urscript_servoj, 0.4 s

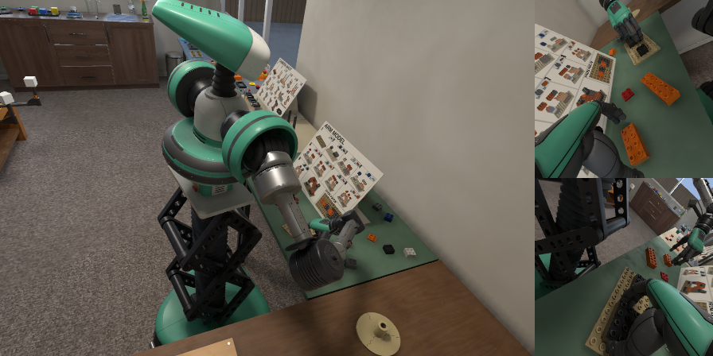R joints -16 64 -12 113 92 -65 -82, 264 -258 24, -2 0 -100, -9 100 0, 57, tips 16 8 124, 23 80 125, 6 80 124, -10 43 56, -22 42 51. L joints 48 58 -77 110 81 -43 -36, 367 120 44, 0 1 -100, -22 98 1, 84, tips 15 3 124, 23 -96 125, 7 -97 125, -10 -40 66, -21 -39 59. Torso joints 340. Base. Camera -372 -743 884, 49 63 -60, 83 -54 11
servoj([-0.2779, 1.1182, -0.2097, 1.9749, 1.6080, -1.1311, -1.4335]) # right
rq_move(103) # right
set_thumb([0.016, 0.008, 0.124]) # right
set_index([0.023, 0.080, 0.125]) # right
set_middle([0.006, 0.080, 0.124]) # right
set_ring([-0.010, 0.043, 0.056]) # right
set_little([-0.022, 0.042, 0.051]) # right
servoj([0.8359, 1.0194, -1.3444, 1.9120, 1.4167, -0.7421, -0.6358]) # left
rq_move(32) # left
set_thumb([0.015, 0.003, 0.124]) # left
set_index([0.023, -0.096, 0.125]) # left
set_middle([0.007, -0.097, 0.125]) # left
set_ring([-0.010, -0.040, 0.066]) # left
set_little([-0.021, -0.039, 0.059]) # left
set_torso([0.340])
set_base([0.000, 0.000, 0.0000])

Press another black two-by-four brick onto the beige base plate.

servoj([-0.2710, 1.1147, -0.2127, 1.9665, 1.6098, -1.1348, -1.4390]) # right
rq_move(141) # right
set_thumb([0.017, 0.043, 0.117]) # right
set_index([0.022, 0.064, 0.123]) # right
set_middle([0.005, 0.064, 0.121]) # right
set_little([-0.021, 0.042, 0.051]) # right
servoj([0.8390, 1.0144, -1.3436, 1.9071, 1.4185, -0.7467, -0.6352]) # left
rq_move(31) # left
set_thumb([0.015, 0.002, 0.124]) # left
set_middle([0.007, -0.096, 0.125]) # left
set_base([0.000, 0.000, 0.0001])
